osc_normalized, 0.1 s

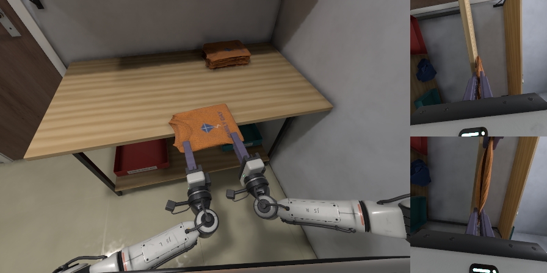R 536 -131 789, 98 20 0, 0 0 100, 7. L 505 42 789, 98 21 0, 0 0 100, 8. Base. Head -3 52. Camera 145 -4 1294, 62 -3 -78, -5 -100 0

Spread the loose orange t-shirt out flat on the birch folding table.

[-0.003, 0.000, 0.002, 0.000, 0.000, 0.000, 0.92, -0.003, 0.001, 0.000, 0.000, 0.000, 0.000, 0.92, 0.000, 0.000, 0.000, 0.000, 0.000]
